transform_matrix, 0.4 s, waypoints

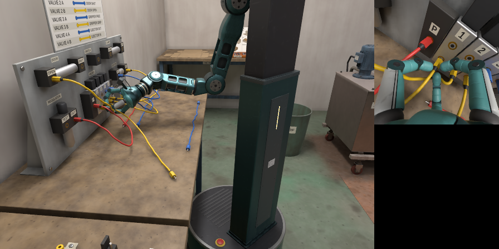R 320 502 909, 47 79 -40, 85 -53 -5, 17, tips 0 -17 136, 15 8 136, -14 8 136. Base. Camera -690 864 1290, 71 -56 -42, -62 -78 -2
matrix: 0.253 0.847 0.467 0.320 0.317 -0.529 0.787 0.502 0.914 -0.051 -0.403 0.909; gripper: 0.017; thumb: 0.000 -0.017 0.136; index: 0.015 0.008 0.136; middle: -0.014 0.008 0.136
base: 0.000 0.000 0.000

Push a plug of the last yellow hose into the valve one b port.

matrix: 0.250 0.848 0.468 0.320 0.319 -0.528 0.787 0.502 0.914 -0.048 -0.403 0.908; gripper: 0.003; thumb: 0.000 -0.013 0.137; index: 0.012 0.006 0.136; middle: -0.012 0.007 0.137
